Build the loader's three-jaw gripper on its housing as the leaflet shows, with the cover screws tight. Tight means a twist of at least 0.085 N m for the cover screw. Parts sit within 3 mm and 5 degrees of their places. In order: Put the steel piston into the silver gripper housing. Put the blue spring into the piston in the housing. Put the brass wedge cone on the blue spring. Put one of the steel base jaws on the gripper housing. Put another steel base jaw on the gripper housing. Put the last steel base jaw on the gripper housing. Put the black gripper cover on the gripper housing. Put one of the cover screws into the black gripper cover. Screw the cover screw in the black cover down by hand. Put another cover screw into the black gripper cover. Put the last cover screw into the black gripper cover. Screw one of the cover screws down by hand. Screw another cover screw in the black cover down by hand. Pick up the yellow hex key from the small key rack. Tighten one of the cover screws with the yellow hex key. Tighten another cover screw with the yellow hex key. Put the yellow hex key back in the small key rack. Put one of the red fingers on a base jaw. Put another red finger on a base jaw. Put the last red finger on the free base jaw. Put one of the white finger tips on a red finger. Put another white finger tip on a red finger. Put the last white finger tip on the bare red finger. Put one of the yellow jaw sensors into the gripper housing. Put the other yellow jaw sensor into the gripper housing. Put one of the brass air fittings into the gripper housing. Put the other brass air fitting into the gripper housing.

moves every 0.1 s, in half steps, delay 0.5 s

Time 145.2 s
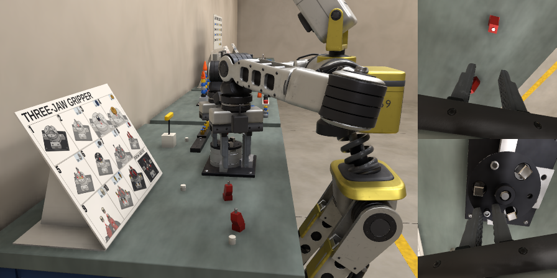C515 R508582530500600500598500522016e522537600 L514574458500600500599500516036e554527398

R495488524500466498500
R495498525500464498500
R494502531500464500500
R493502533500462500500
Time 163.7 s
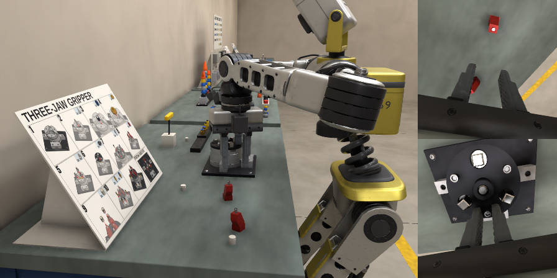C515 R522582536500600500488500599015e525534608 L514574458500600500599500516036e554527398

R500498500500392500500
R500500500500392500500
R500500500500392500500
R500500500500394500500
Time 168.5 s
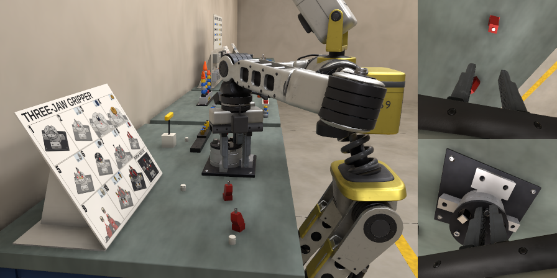C515 R522582536500600500525500403009e525536607 L514574458500600500599500516036e554527398

R500502500500606500500
R500502500500606500500
R498502498500608500500
R498502498500608500500
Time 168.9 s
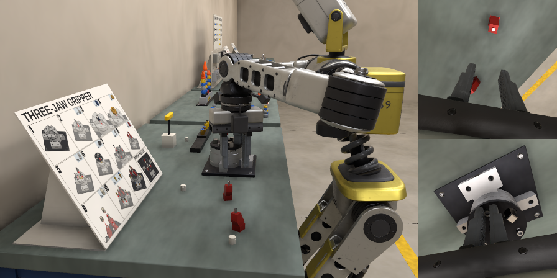C515 R522582536500600500456500410009e525536608 L514574458500600500599500516036e554527398

R498502498500608500500
R498502500500608500500
R498502500500606500500
R498502500500606500500
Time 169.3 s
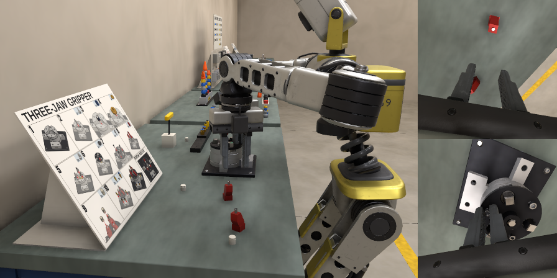C515 R522582536500600500405500469009e525535608 L514574458500600500599500516036e554526398

R498502500500608502500e500492500
R498502500500608502500
R498502500500608500500
R498502500500608500500
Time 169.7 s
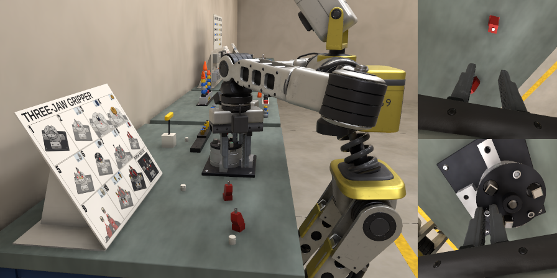C515 R522582536500600500412500547009e525535608 L514574458500600500599500516036e554526398

R498500500500608500500
R498500500500606500500
R498500500500606500500
R498500500500604500500
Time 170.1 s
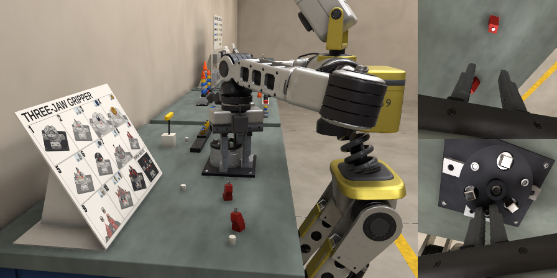C515 R522582536500600500482500598009e525534608 L514574458500600500599500516036e554526398

R498500500500586500500
R498500500500562500500
R498500500500532500500
R498500500500510500500
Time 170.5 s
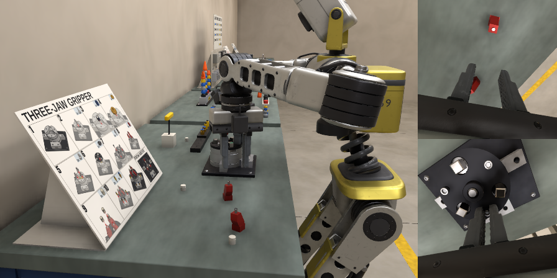C515 R522582536500600500550500587009e525534608 L514574458500600500599500516036e554526398

hold
hold
hold
R500500500500500500514
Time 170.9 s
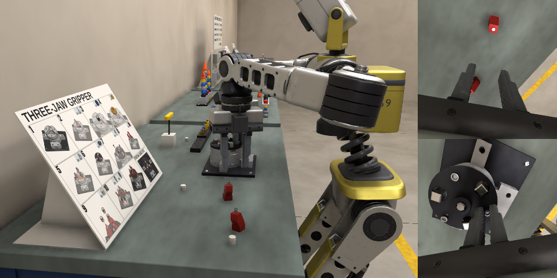C515 R522582536500600500592500540009e525534608 L514574458500600500599500516036e554526398

R500500500500500500507
hold
R500500500
hold
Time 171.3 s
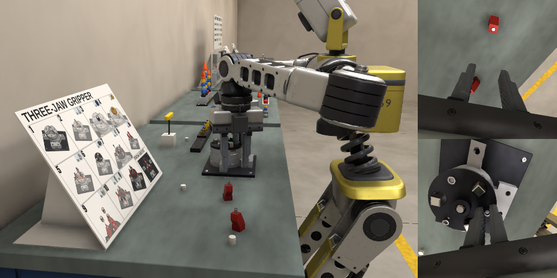C515 R522582536500600500594500535009e525534608 L514574458500600500599500516036e554526398

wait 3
R500500500500478500500
R500500500500452500500
R500500500500424500500
R500500500500404500500
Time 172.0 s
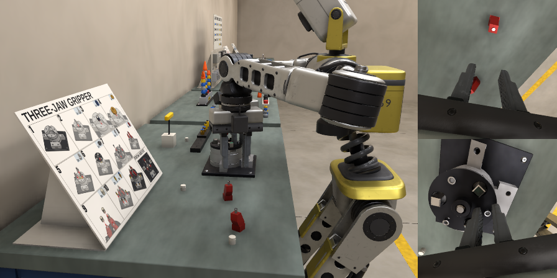C515 R522582536500600500594500535016e525534608 L514574458500600500599500516036e554526398

R500498500500394502500
R500498500500392502500
R500500500500394500500
R500502500500394500500
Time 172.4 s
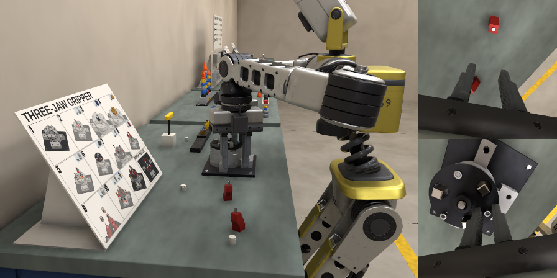C515 R522582536500600500577500564016e525534608 L514574458500600500599500516036e554526398

R500500500500392500500
R500500500500392500500
R500500500500394500500
R500500500500394500500
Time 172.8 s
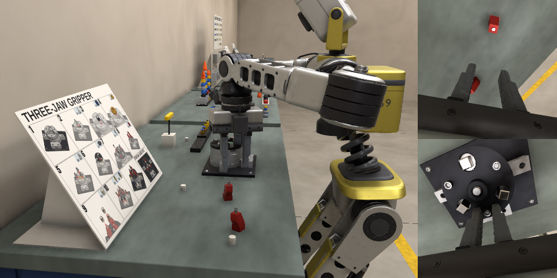C515 R522582536500600500518500598016e525535608 L514574458500600500599500516036e554526398

R500500500500392500500
R500502500500392500500
R500502500500392500500
R500502500500392500500
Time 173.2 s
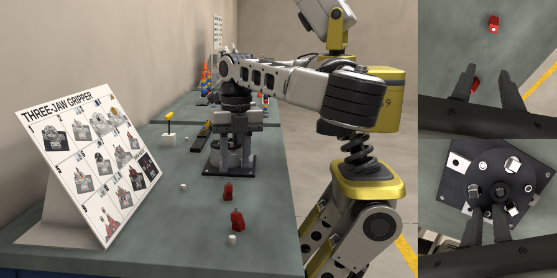C515 R522582536500600500442500581016e525535608 L514574458500600500599500516036e554526398

R500500500500394500500
R500500500500394500500
R500500500500392500500
R500500500500392500500
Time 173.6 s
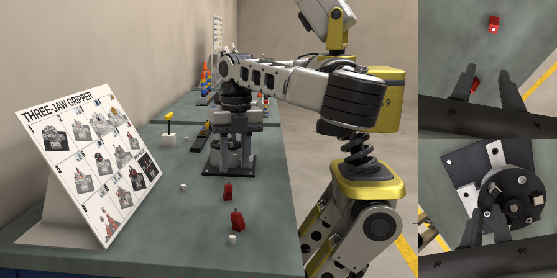C515 R522582536500600500401500515016e525535608 L514574458500600500599500516036e554526398

R502500500500394500500
R502500500500394500500
R500500500500392500500
R500498500500392500500
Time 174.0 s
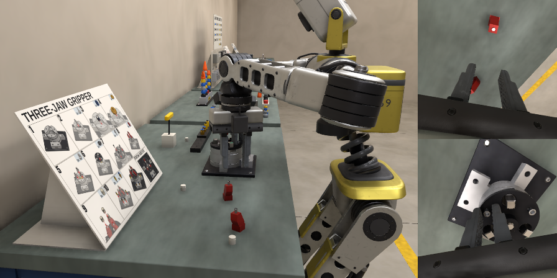C515 R522583536500600500421500439016e525536608 L514574458500600500599500516036e554526398

R500498500502394500500
R500500500502394500500
R498500500500392500500
R498500500500396500500
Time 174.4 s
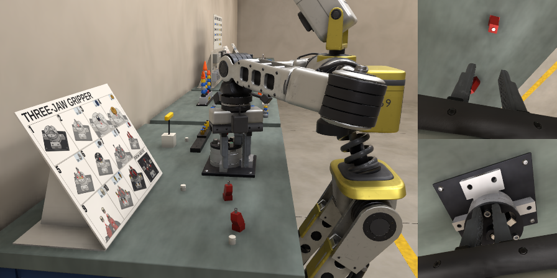C515 R522582536500600500499500400016e525536608 L514574458500600500599500516036e554526398

R500500500500416500500
R500500500500438500500
R500500502500466500500
hold
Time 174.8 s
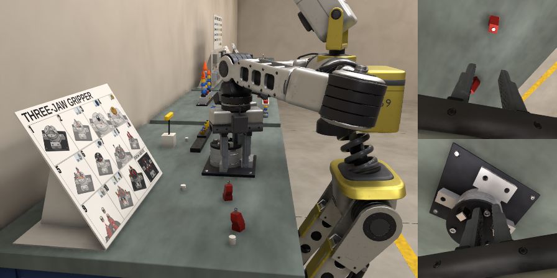C515 R522582536500600500563500423016e525536607 L514574458500600500599500516036e554526398

hold
hold
R500502498
hold
